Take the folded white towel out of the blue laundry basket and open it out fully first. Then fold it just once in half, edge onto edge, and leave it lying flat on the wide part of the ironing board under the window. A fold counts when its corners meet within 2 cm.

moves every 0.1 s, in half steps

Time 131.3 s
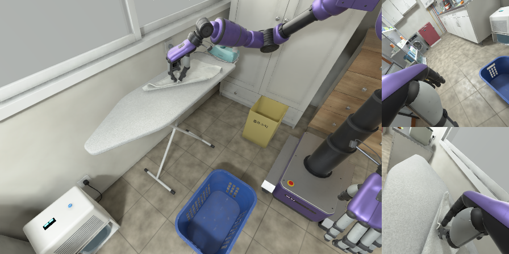C548 R477666507493600499402493480000t526565716i529602718m511577612r483572600l462572590e628626552 L646696304500600500562500578168t526518716i537318718m507317719r478316713l451319680e789649333

Rt500497501i498504501m500501502r499502501l501500502
Rt500498501m500500505r499500504l501499504
Ri499502501m500499507r500499505l501498505
Rt500498501m500499507r500499506l501498505
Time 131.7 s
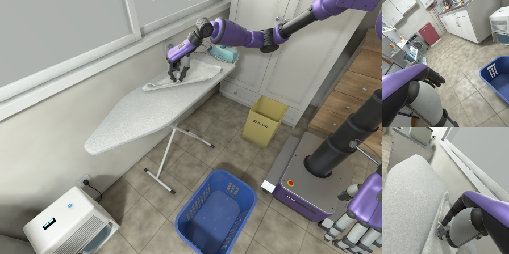C548 R477666507493600499402493480001t526564717i527605719m511576617r483572605l462570595e628626552 L646696304500600500562500578168t526518716i537318718m507317719r478316713l451319680e789649333

Ri500501501m500500506r500499505l501499505
Rm500500505r500499504
Rm500500505r500499504l501500503
Ri499500500l501499502
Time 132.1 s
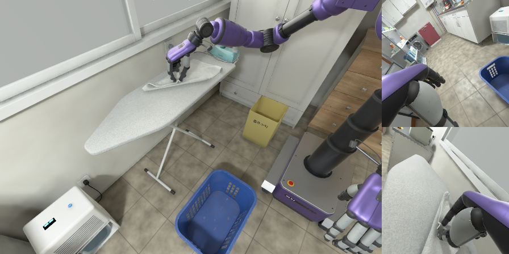C548 R477666507493600499402493480002t526563717i528606719m511576624r483571610l463569600e628626552 L646696304500600500562500578168t526518716i537318718m507317719r478316713l451319680e789649333

Rt501508498i501491498m500500501r500500501l501500501
Rt502520494i503481494m500501497r500501497l500501498
Rt503530489i505471489m500500494r500501495l501501496
Rt502526490i504475490r500501495l501501496
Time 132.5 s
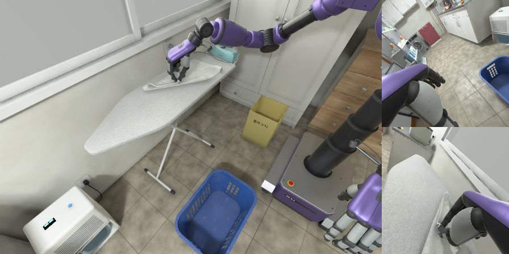C548 R477666507493600499402493480000t527570715i529598717m512576620r483572607l463570597e628626552 L646696304500600500562500578168t526518716i537318718m507317719r478316713l451319680e789649333

Rm500500495r500501495l501501496
Rt503526490m500500495r500501495l500501496
Ri505475490m500500495r499501495l500501496
Rm500500495r499501495l500501496
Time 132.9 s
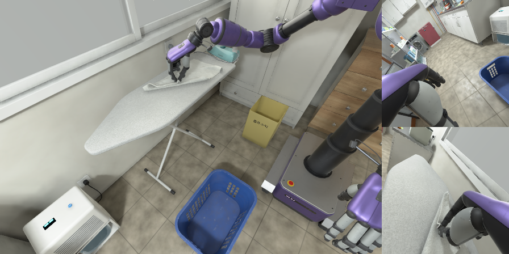C548 R477666507493600499402493480000t528571715i529598718m512577615r483573601l462571592e628626552 L646696304500600500562500578168t526518716i537318718m507317719r478316713l451319680e789649333

Rt502526490i504474490m500501495r499502496l500501497
R502488493499504498500l500502498
R503472482499508498500m500502498r500502498
R504458473501512497500t503528489i505474489
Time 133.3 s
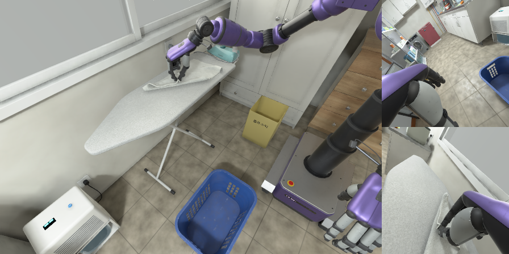C548 R477662504494600499401494485000t527571716i528597718m512578610r482575598l461574589e627626551 L646696304500600500562500578168t526518716i537318718m507317719r478316713l451319680e789649333

R505456471501512497500
R504458472501512496500
R502462474501512496500
R501470483501508496500
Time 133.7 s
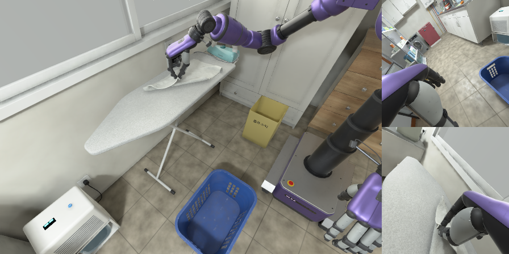C548 R478654498495600500400495494000t527571716i529597718m512579610r483575598l461574589e622626547 L646696304500600500562500578168t526518716i537318718m507317719r478316713l451319680e789649333

R502484493
hold
hold
hold
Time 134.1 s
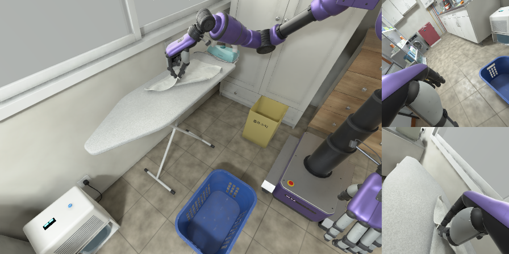C548 R478654498496600500400496495000t527571716i529597718m512579610r483575598l461574589e620625547 L646696304500600500562500578168t526518716i537318718m507317719r478316713l451319680e789649333

hold
hold
hold
hold
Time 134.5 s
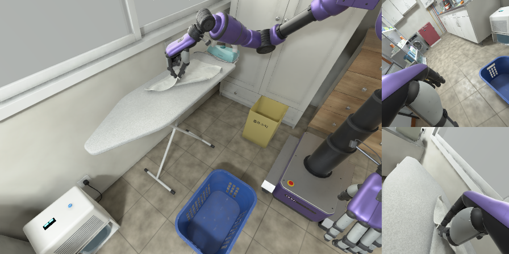C548 R478653498496600500400496494000t527571716i529597718m512579610r483575598l461574589e620625547 L646696304500600500562500578168t526518716i537318718m507317719r478316713l451319680e789649333

hold
hold
hold
hold
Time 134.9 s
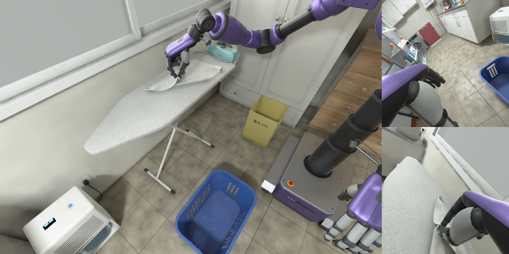C548 R478653498496600500400496494000t527571716i529597718m512579610r483575598l461574589e620625547 L646696304500600500562500578168t526518716i537318718m507317719r478316713l451319680e789649333

hold
hold
hold
hold
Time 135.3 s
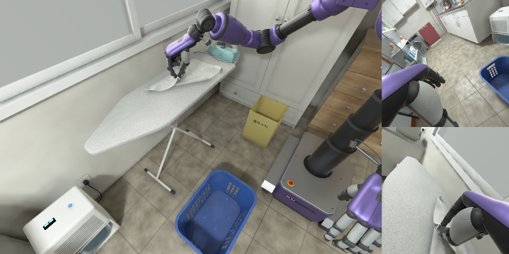C548 R478653498496600500400496494000t527571716i529597718m512579610r483575598l461574589e620625547 L646696304500600500562500578168t526518716i537318718m507317719r478316713l451319680e789649333

hold
hold
hold
hold
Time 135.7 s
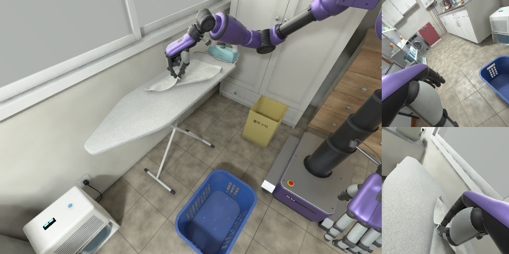C548 R478653498496600500400496494000t527571716i529597718m512579610r483575598l461574589e620625547 L646696304500600500562500578168t526518716i537318718m507317719r478316713l451319680e789649333

hold
hold
hold
hold
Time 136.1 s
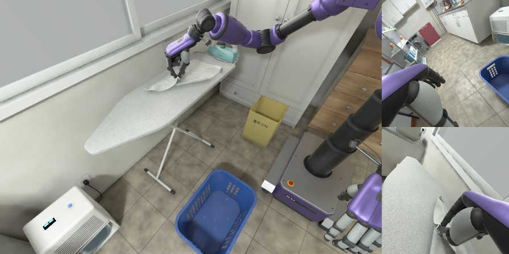C548 R478653498496600500400496494000t527571716i529597718m512579610r483575598l461574589e620625547 L646696304500600500562500578168t526518716i537318718m507317719r478316713l451319680e789649333

hold
hold
hold
hold
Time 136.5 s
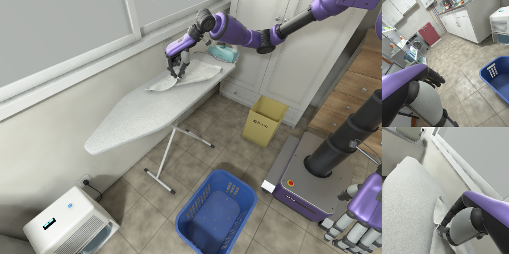C548 R478653498496600500400496494000t527571716i529597718m512579610r483575598l461574589e620625547 L646696304500600500562500578168t526518716i537318718m507317719r478316713l451319680e789649333

hold
hold
hold
hold
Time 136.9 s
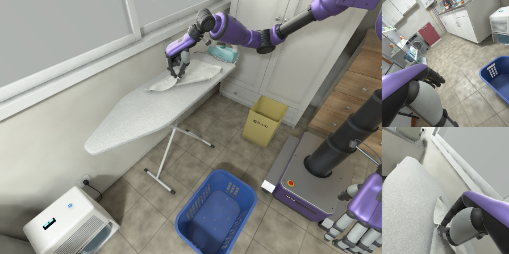C548 R478653498496600500400496494000t527571716i529597718m512579610r483575598l461574589e620625547 L646696304500600500562500578168t526518716i537318718m507317719r478316713l451319680e789649333

hold
hold
hold
hold
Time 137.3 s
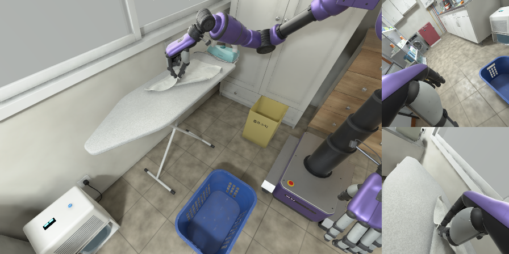C548 R478653498496600500400496494000t527571716i529597718m512579610r483575598l461574589e620625547 L646696304500600500562500578168t526518716i537318718m507317719r478316713l451319680e789649333

hold
hold
hold
hold
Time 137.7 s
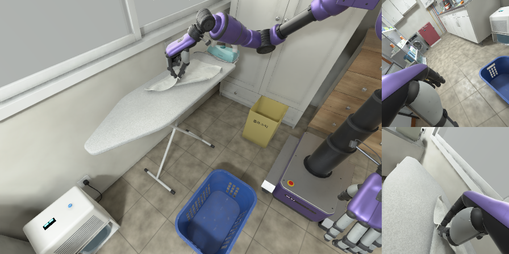C548 R478653498496600500400496494000t527571716i529597718m512579610r483575598l461574589e620625547 L646696304500600500562500578168t526518716i537318718m507317719r478316713l451319680e789649333

hold
hold
hold
hold
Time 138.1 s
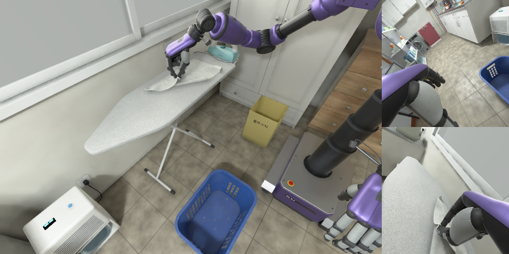C548 R478653498496600500400496494000t527571716i529597718m512579610r483575598l461574589e620625547 L646696304500600500562500578168t526518716i537318718m507317719r478316713l451319680e789649333

hold
hold
hold
hold
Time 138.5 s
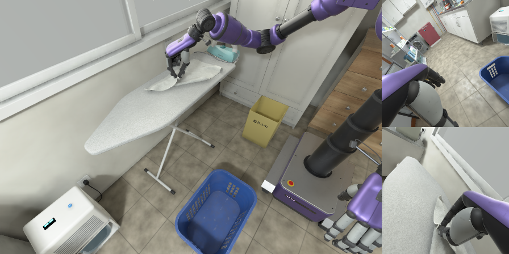C548 R478653498496600500400496494000t527571716i529597718m512579610r483575598l461574589e620625547 L646696304500600500562500578168t526518716i537318718m507317719r478316713l451319680e789649333

hold
hold
hold
hold
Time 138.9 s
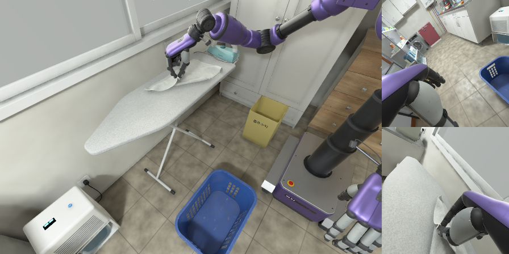C548 R478653498496600500400496494000t527571716i529597718m512579610r483575598l461574589e620625547 L646696304500600500562500578168t526518716i537318718m507317719r478316713l451319680e789649333

hold
hold
hold
hold
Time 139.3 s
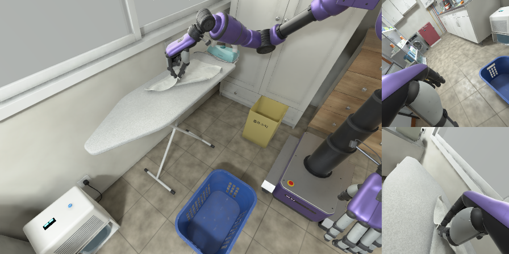C548 R478653498496600500400496494000t527571716i529597718m512579610r483575598l461574589e620625547 L646696304500600500562500578168t526518716i537318718m507317719r478316713l451319680e789649333

hold
hold
hold
hold
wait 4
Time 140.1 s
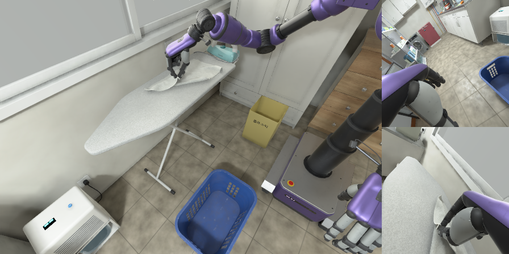C548 R478653498496600500400496494000t527571716i529597718m512579610r483575598l461574589e620625547 L646696304500600500562500578168t526518716i537318718m507317719r478316713l451319680e789649333

hold
hold
hold
hold
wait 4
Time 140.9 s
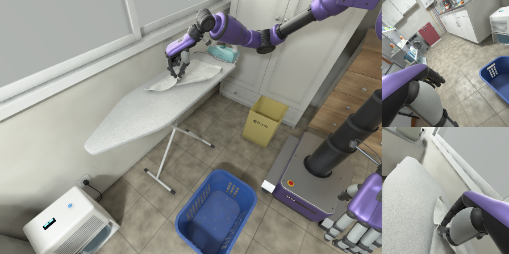C548 R478653498496600500400496494000t527571716i529597718m512579610r483575598l461574589e620625547 L646696304500600500562500578168t526518716i537318718m507317719r478316713l451319680e789649333

hold
hold
hold
hold
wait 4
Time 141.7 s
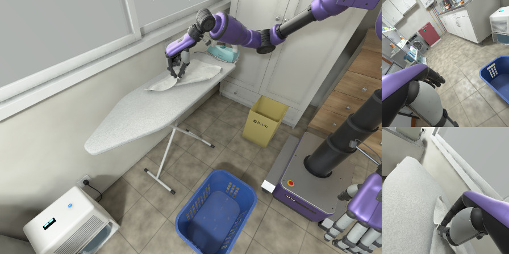C548 R478653498496600500400496494000t527571716i529597718m512579610r483575598l461574589e620625547 L646696304500600500562500578168t526518716i537318718m507317719r478316713l451319680e789649333

hold
hold
hold
hold
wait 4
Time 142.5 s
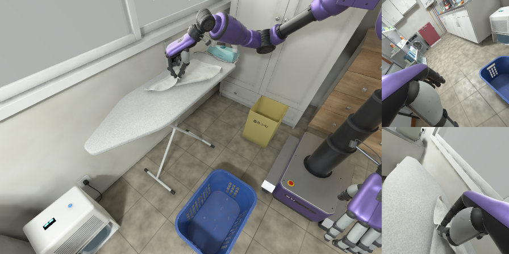C548 R478653498496600500400496494000t527571716i529597718m512579610r483575598l461574589e620625547 L646696304500600500562500578168t526518716i537318718m507317719r478316713l451319680e789649333

hold
hold
hold
hold
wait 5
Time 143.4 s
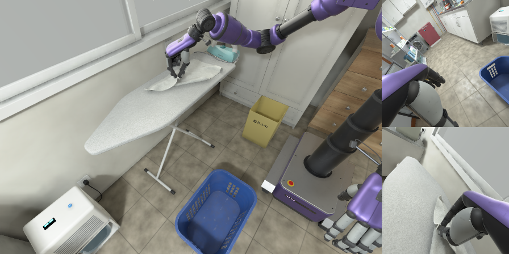C548 R478653498496600500400496494000t527571716i529597718m512579610r483575598l461574589e620625547 L646696304500600500562500578168t526518716i537318718m507317719r478316713l451319680e789649333

hold
hold
hold
hold
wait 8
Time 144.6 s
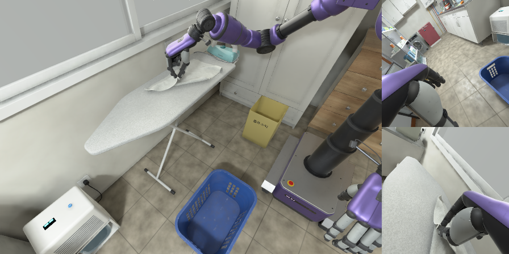C548 R478653498496600500400496494000t527571716i529597718m512579610r483575598l461574589e620625547 L646696304500600500562500578168t526518716i537318718m507317719r478316713l451319680e789649333

hold
hold
hold
hold
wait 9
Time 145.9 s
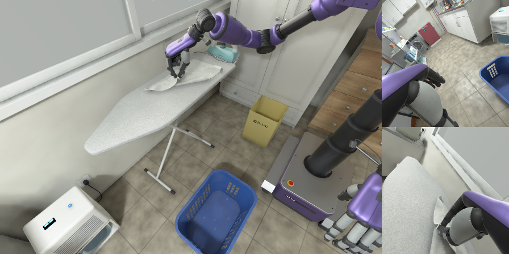C548 R478653498496600500400496494000t527571716i529597718m512579610r483575598l461574589e620625547 L646696304500600500562500578168t526518716i537318718m507317719r478316713l451319680e789649333

hold
hold
hold
hold
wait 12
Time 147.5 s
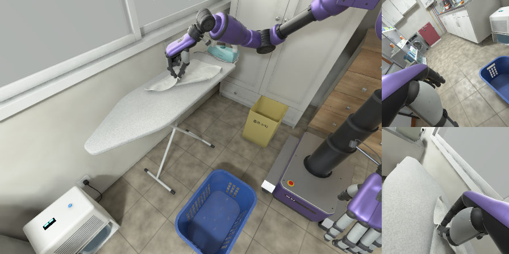C548 R478653498496600500400496494000t527571716i529597718m512579610r483575598l461574589e620625547 L646696304500600500562500578168t526518716i537318718m507317719r478316713l451319680e789649333

hold
hold
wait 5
R499490469500510500500
R496482440500518500500e448494454
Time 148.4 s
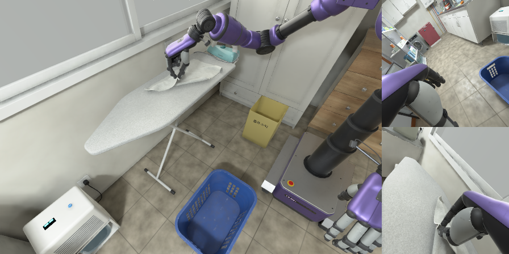C548 R478653494496600499400496499000t527571716i529597718m512579610r483575598l461574589e619626545 L646696304500600500562500578168t526519716i537318718m507317719r478316713l451319680e789649333

R492476423502522499500e436492443
R493476425502524499500
R494482427502524499500
R492488427500522500500
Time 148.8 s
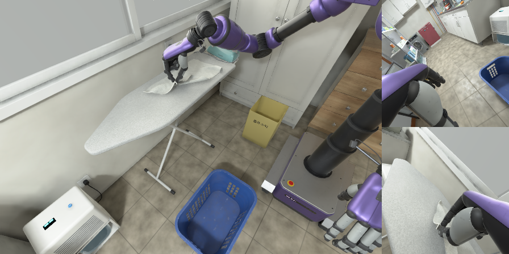C548 R476649478497600501402496518000t527571716i529597718m512579610r483575598l461574589e610626535 L646696304500600500562500578168t526519716i537318718m507317719r478316713l451319680e789649333

R490498428499524498500
R488508428497524497500
R488516428497524497500
R488520430497526497500i504474489
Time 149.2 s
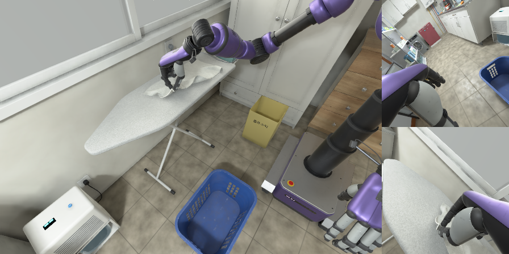C548 R473651463499600501407499538000t526571716i530597718m512579610r483575598l461574589e601626518 L646696304500600500562500578168t526519716i537318718m507317719r478316713l451319680e789649333

R489520432499526498500
R490520436500522500500
R492524442500520500500e471494415
R494526449499518503500e477494421
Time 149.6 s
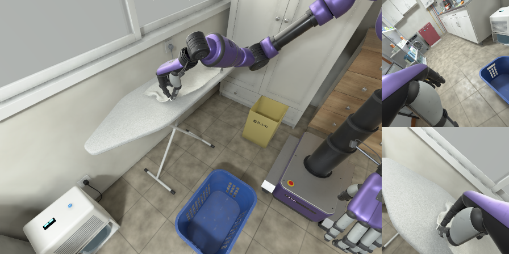C548 R471656449501600501416500554000t526571716i530597718m512579610r483575598l461574589e595626501 L646696304500600500562500578168t526519716i537318718m507317719r478316713l451319680e789649333

R494526456499516503500e483496426
R494528462499514503500e486496431
R494528475499510503500
R494528487498504501500
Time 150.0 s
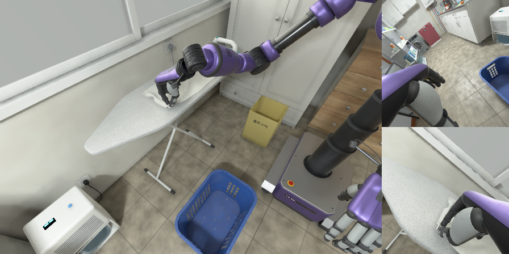C548 R469663442501600501422500562000t526571716i530597718m512579610r483575598l461574589e593626490 L646696304500600500562500578168t526518716i537318718m507317719r478316713l451319680e789650333

R496526499498502501500
R495524504
R497514505
hold
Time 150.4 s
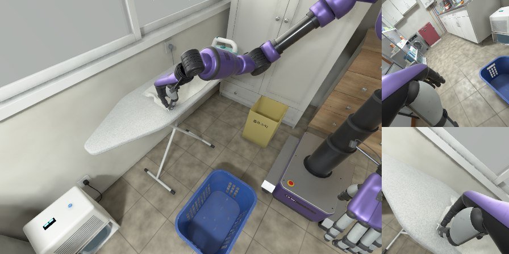C548 R468667442501600501422500563000t526571716i530597718m512579610r483575598l461574589e593626489 L646696304500600500562500578168t526518716i537318718m507317719r478316713l451319680e789650333

hold
R503498501499500503500
hold
hold
